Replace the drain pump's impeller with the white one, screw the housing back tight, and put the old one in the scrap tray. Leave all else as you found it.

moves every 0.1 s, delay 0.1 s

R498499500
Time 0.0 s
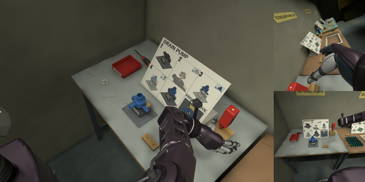C550 R569646327577544546546511412080t513490603i518589604m503589605r489590602l476588586e510596271

R505503497503497501500
R515508492508492502500
R523512487512488502500
R525512485513487502500e517522456
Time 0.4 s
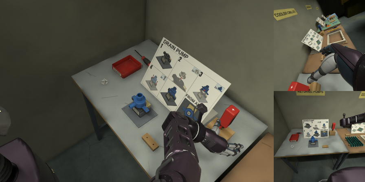C550 R573648325573541554551518416080t513490603i518589604m503590605r489590602l476588586e512598267

R526512486513487503500e518531452
R526511487513486503500e516538452
R526511487514486502500e512540455
R526512486514487502500e508540461
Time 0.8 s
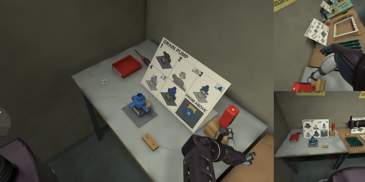C550 R584653320560532573564534432080t513490603i518589604m503590605r489590602l476588586e518609249

R526512486513487502500e505539467
R526513486513486502500e502534473
R525512486513487502500e501526482
R523512487512488503500e500521488
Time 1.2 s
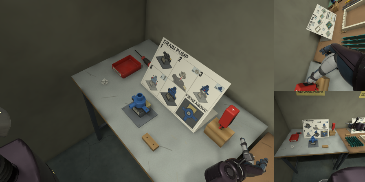C550 R594658315545519587574547452080t513490603i518589604m503590605r489590602l476588586e521624236

R517508490509491502500
R510504494506495500500
R503501498
R500500500501499500500
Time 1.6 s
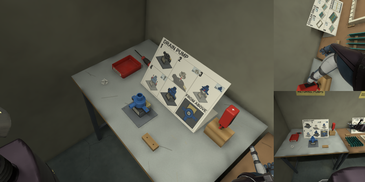C550 R600661312535510593577554466080t513490603i518589604m503590605r489590602l476588586e521630233

hold
hold
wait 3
R497498501
hold
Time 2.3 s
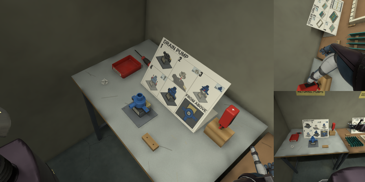C550 R601661312534509594577554466080t513490603i518589604m503590605r489590602l476588586e521630234

hold
hold
hold
R498500501501500501500
R497500502503501503500
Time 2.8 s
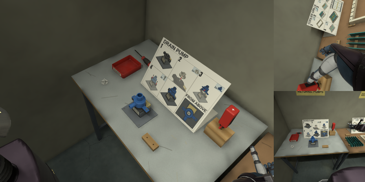C550 R600660312534509594577554467080t513490603i518589604m503590605r489590602l476588586e521630233

R496501503507501506500
R494502504511502510500
R493502505514503514500
R492502506518503517500e500506498
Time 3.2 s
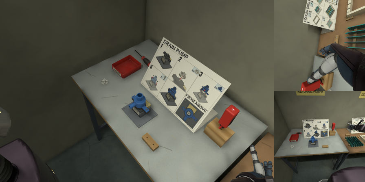C550 R599661313536502593570566472080t513490603i518589604m503590605r489590602l476588586e521631233

R492502507521504520500e500511497
R492502507524505523500e500509498
R491501507528506526500e500507498
R491500507531507529500e500508498
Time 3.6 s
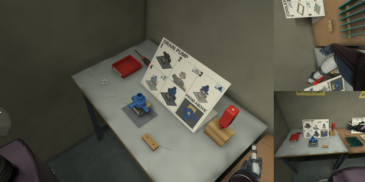C550 R597662316543485589546589493080t513490603i518589604m503590605r489590602l476588586e521634233

R491498506533508532500e499512495
R492497505535509535500e499513495
R494497503537510537500e500511497
R496496501539512539500e499511497
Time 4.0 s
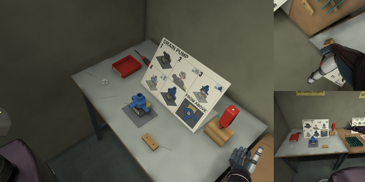C550 R595660318564470570504593536080t513490603i518589604m503590605r489590602l476588586e521638231

R497496499540513541500e498511495
R498497496542513542500e498512495
R501497493542514543500e497514493
R503499490542514545500
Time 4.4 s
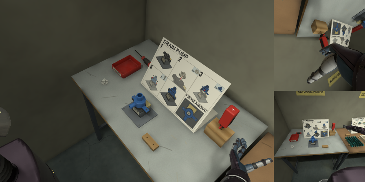C550 R596660316590482541472550582080t513490603i518589604m503590605r489590602l476588586e520642230

R503502489543515546500
R503504487543515546500
R503507486542515546500
R502509486540515545500e496513494
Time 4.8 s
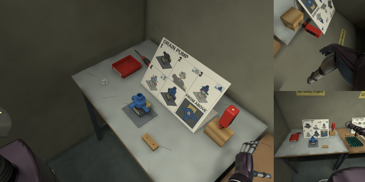C550 R598663310594525522484476596080t513490603i518589604m503590605r489590602l476588586e519646227

R501511486539515545500e495512493
R499513487537515544500e495511493
R497513488536514543500e495508492
R494514490534513542500e495507492
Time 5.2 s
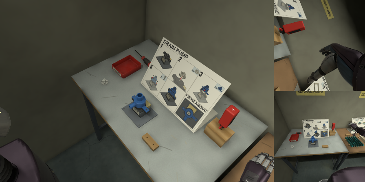C550 R598669304571564530532433567080t513490603i518589604m503590605r489590602l476588586e517651225

R492513491533513541500e495506492
R491511493530512538500e495507493
R490509494527510535500e496507494
R490508496525509533500e496505494
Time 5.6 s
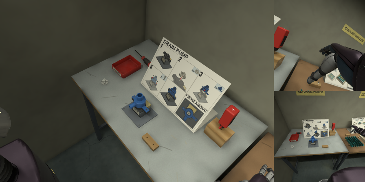C550 R594675301537576554577443527080t513490603i518589604m503590605r489590602l476588586e515654222

R489506497522508530500e497503495
R489504499520507527500e497504496
R489503500518506524500e497503496
R490503500515505521500e497503496
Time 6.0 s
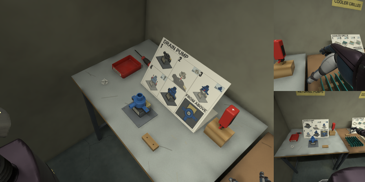C550 R590677301515566574597474504080t513490603i518589604m503590605r489590602l476588586e514656220

R492501500512504517500e498502497
R493500500509502513500e498501497
R495499500506501509500e499500498
R496499500503501506500
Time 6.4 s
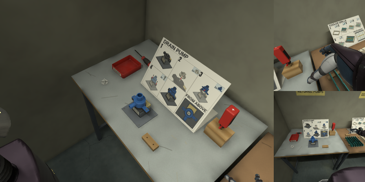C550 R587677301505555583600497497080t513490603i518589604m503590605r489590602l476588586e513657219

hold
hold
hold
B501498503
